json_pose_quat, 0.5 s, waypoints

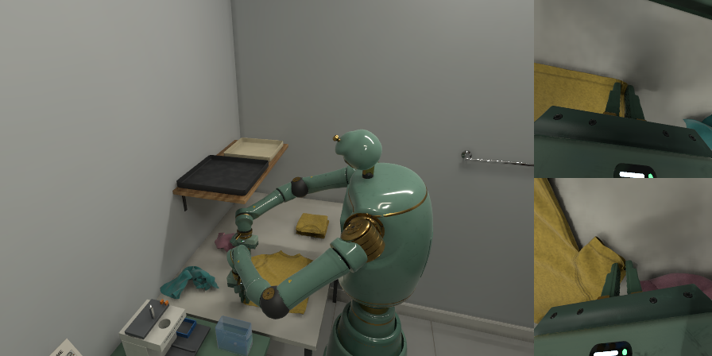R 570 -27 15, -4 13 -99, 100 0 -4, 12. L 487 200 14, -5 -1 -100, 100 0 -5, 10. Base. Camera 78 1090 1010, 29 -85 -43, -95 -30 -3
{"right": {"position": [0.570, -0.027, 0.015], "rotation": [0.061, -0.707, -0.703, -0.034], "gripper": 0.012}, "left": {"position": [0.487, 0.200, 0.014], "rotation": [0.017, -0.708, -0.706, 0.020], "gripper": 0.010}, "base": [0.000, 0.000, 0.000]}

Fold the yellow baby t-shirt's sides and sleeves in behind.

{"right": {"position": [0.565, -0.027, 0.012], "rotation": [0.061, -0.704, -0.706, -0.034], "gripper": 0.005}, "left": {"position": [0.481, 0.200, 0.011], "rotation": [0.019, -0.708, -0.706, 0.019], "gripper": 0.002}}
